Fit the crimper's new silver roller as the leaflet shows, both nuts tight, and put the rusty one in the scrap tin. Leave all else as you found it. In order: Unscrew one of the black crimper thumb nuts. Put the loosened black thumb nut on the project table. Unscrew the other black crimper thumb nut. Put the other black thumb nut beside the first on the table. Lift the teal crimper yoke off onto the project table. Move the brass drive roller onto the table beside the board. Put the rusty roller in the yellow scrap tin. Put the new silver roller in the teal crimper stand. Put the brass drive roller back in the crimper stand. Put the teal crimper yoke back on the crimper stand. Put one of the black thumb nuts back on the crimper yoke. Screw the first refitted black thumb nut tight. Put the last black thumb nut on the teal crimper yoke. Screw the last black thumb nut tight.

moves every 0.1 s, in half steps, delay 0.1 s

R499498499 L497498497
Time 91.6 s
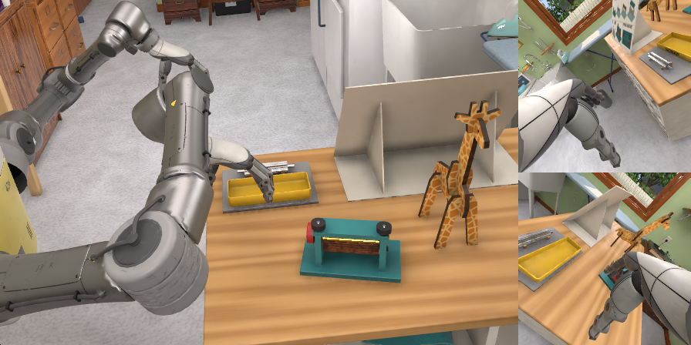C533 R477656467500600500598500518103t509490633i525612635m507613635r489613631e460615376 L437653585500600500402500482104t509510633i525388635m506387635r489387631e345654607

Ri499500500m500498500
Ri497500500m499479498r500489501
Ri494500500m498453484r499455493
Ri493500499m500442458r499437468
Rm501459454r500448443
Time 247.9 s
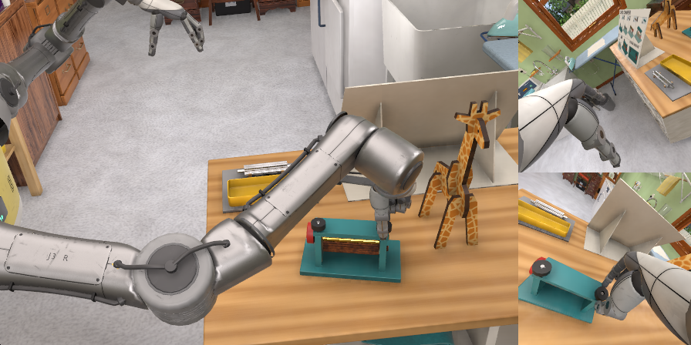C533 R546662445499600501533500594018t515527634i517575636m507547576r489544568e464626380 L437623585500600500402500482104t509510633i525388635m506387635r489387631e345625607

Rm500500502
hold
R497498497500514500500m500500502r500500501
R497498497500538500500m500500502
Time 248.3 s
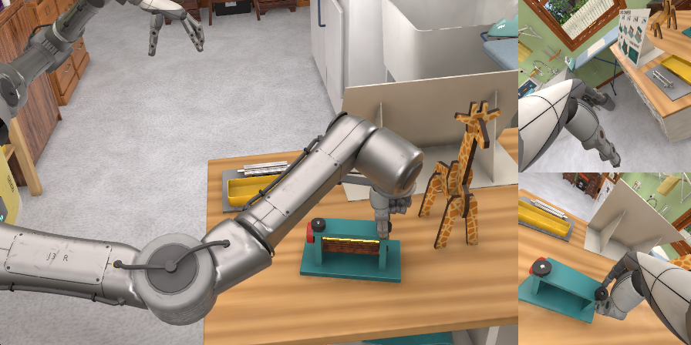C533 R546662445499600501534500594018t515527634i517575636m507547578r489544571e464627379 L437623585500600500402500482104t509510633i525388635m506387635r489387631e345625607

R497498497500556500500m500500502
R496498499500562500500
R496500499500564500500
R497500500500564500500
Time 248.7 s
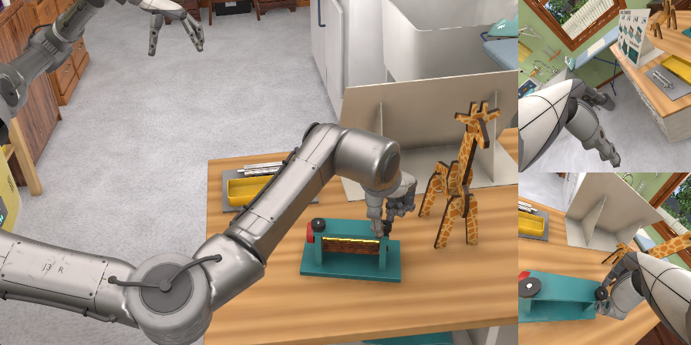C533 R546661445499600500568501573017t515527634i517575636m507547580r489544571e462631373 L437623585500600500402500482104t509510633i525388635m506387635r489387631e345625607

R499500499500564500500
R499498499500562500500
R499498499500562500500
R497498500500550500500
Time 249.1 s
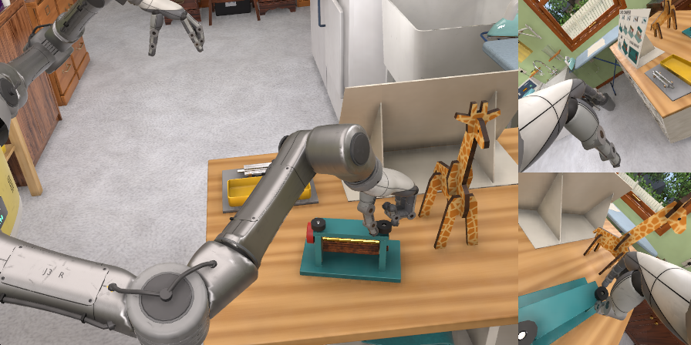C533 R546661445499600501594501535017t515527634i517575636m507547580r489544571e461634375 L437623585500600500402500482104t509510633i525388635m506387635r489387631e345625607

R497498500500526500500
hold
hold
hold
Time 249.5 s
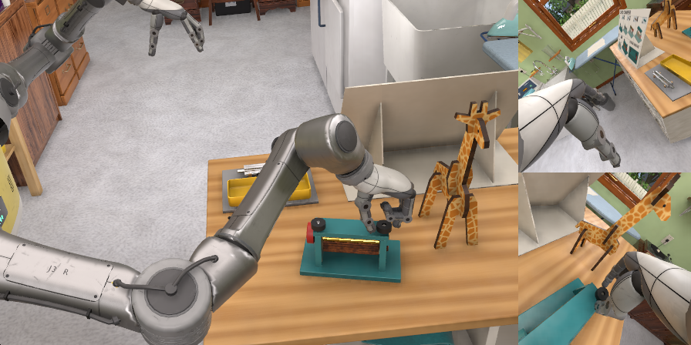C533 R546661445499600502598501518017t515527634i517575636m507547580r489544571e462635376 L437623585500600500402500482104t509510633i525388635m506387635r489387631e345625607

hold
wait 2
Rt500502500i499495499
Rt501504500i500493499
Ri500494500
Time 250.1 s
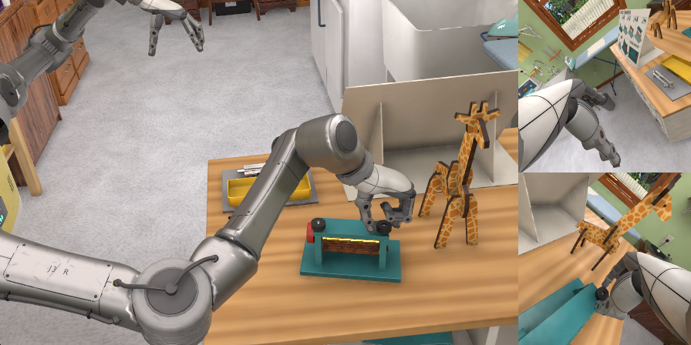C533 R546662445499600501598501519014t515529634i516572635m507547580r489544571e462635377 L437623585500600500402500482104t509510633i525388635m506387635r489387631e345625607

Rt500503500i500498500
Rt500501500i500498499
Rt500505499i501494498m500500499r500500498
Rt501509497i502490497m500500496r500500497
Rt501510497i502489497r500500497
Rt500510497m500500497r500500497
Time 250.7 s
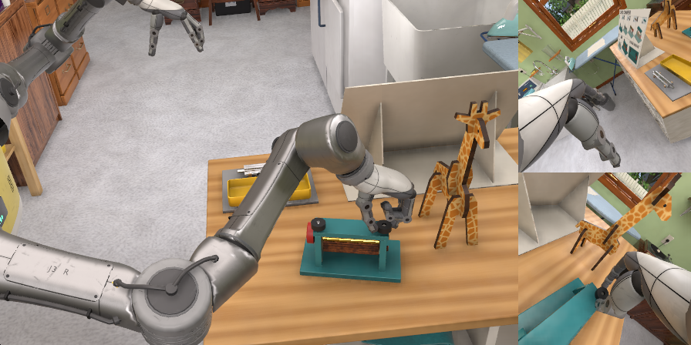C533 R546662445499600501598501518011t515531633i517570635m507547577r489544569e462635377 L437623585500600500402500482104t509510633i525388635m506387635r489387631e345625607

R497498497t501510498m500500497r500500497
Rt501510498m500500497r500500497
Rt500509498m500500497r500500497
Rt500509498m500500497r500501497
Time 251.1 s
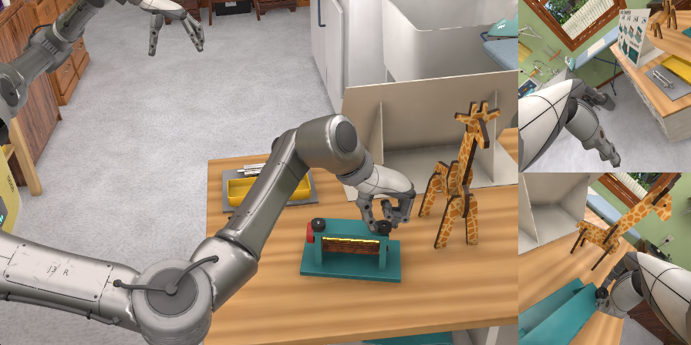C533 R546662445499600501598501518011t515531634i517570635m507547573r489544565e462635376 L437623585500600500402500482104t509510633i525388635m506387635r489387631e345625607

Rt500509498m500500497r500501497
Rt500509498m500500497r500501497
Rt501509498m500500497r500501498
hold
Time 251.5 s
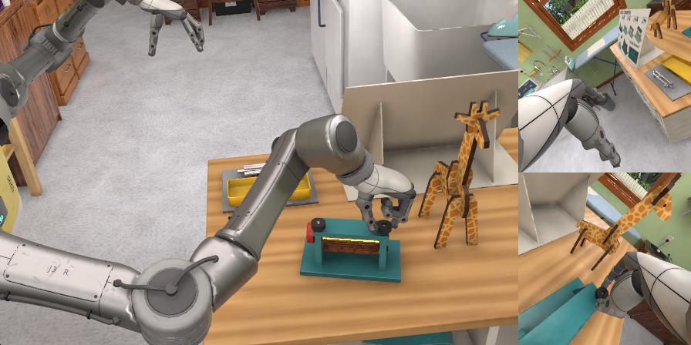C533 R546662445499600501598501518011t515531634i517570635m507547569r489545561e462635376 L437623585500600500402500482104t509510633i525388635m506387635r489387631e345625607

Rt501509498m500501498r500502499
Rt501509498
Rt500509498
R499498499500486500500t500509498
R497498497500460500500t500509498
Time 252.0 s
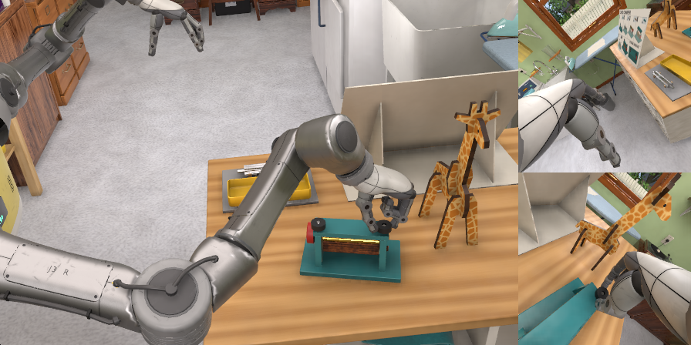C533 R546662445499600501598501522011t515531634i517570635m507548567r489547560e462635376 L437623585500600500402500482104t509510633i525388635m506387635r489387631e345625607

R497498497500442500500t501510497
R499498496501438499500t500510497
R499498496501436499500t500509498
R497498497501436499500t500509498
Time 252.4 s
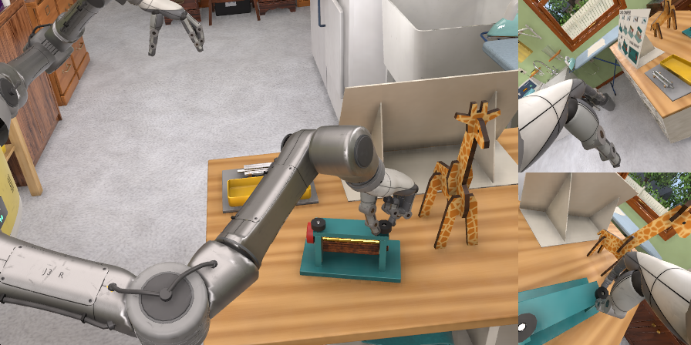C533 R546662445499600500579501561011t515531634i517570635m507548567r489547560e461632373 L437623585500600500402500482104t509510633i525388635m506387635r489387631e345625607

R497498497501436499500t500509498
R499498496503436500500t500510498
R499498496501436501500t500510498
R499498499500450500500t500509498
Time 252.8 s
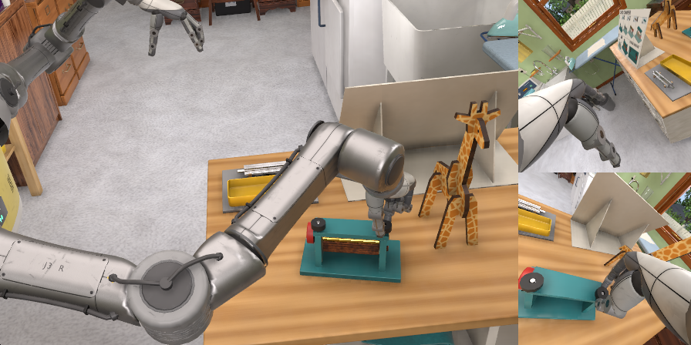C533 R546662445499600501543500590011t515531634i517570635m507548567r489547560e463628377 L437623585500600500402500482104t509510633i525388635m506387635r489387631e345625607

R499498499500476500500t500509497
Rt501510497
Rt501510497
Rt501510498
hold
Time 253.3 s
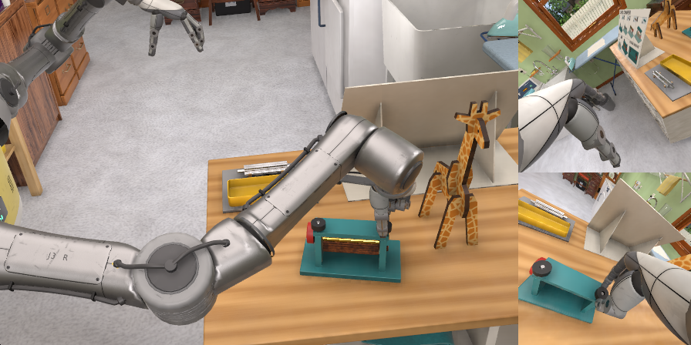C533 R546661445499600500533500594011t515531634i517569635m507548567r489547560e464626380 L437623585500600500402500482104t509510633i525388635m506387635r489387631e345625607

hold
hold
R497496497
hold
R497494497
hold
R497492497
R497498497
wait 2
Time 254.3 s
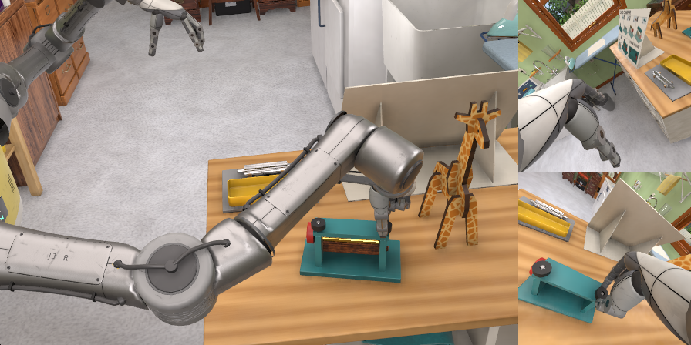C533 R546661445499600500533500594011t515531634i517570635m507548567r489547560e464626380 L437623585500600500402500482104t509510633i525388635m506387635r489387631e345625607

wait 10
R497498497
hold
hold
hold
Rt500505499i500495499
Rt500499500i500499500
Ri500501500
hold
Rt500499500i500501500
hold
Rt500498500i501501500
hold
Rt500499500i500501500
Rt500499500m500499505r500498504
Ri499501500m500498508r500499505
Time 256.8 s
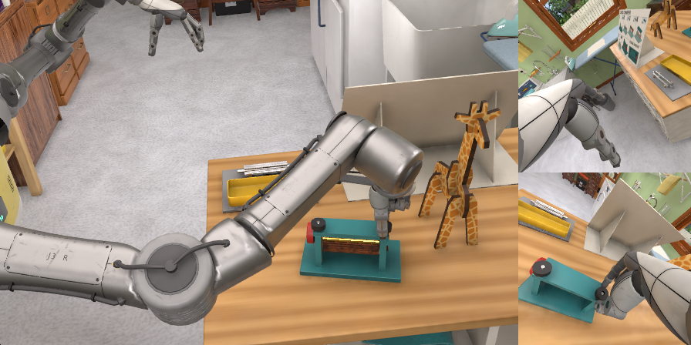C533 R546661445499600500533500594016t515528634i517573635m507548568r489547560e464626380 L437623585500600500402500482104t509510633i525388635m506387635r489387631e345625607

Ri499501500m500498508r500499506
Rm500500507r500499506
hold
Rm500500502r500498504
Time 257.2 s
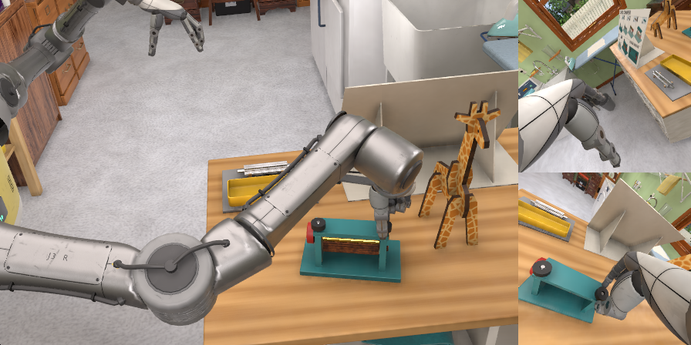C533 R546661445499600500533500594016t515527634i516574635m507546578r489545568e464626380 L437623585500600500402500482104t509510633i525388635m506387635r489387631e345625607

R497498497500514500500m499500502r500499502
R497498497500538500500
R497500497500556500500
R497498500500562500500
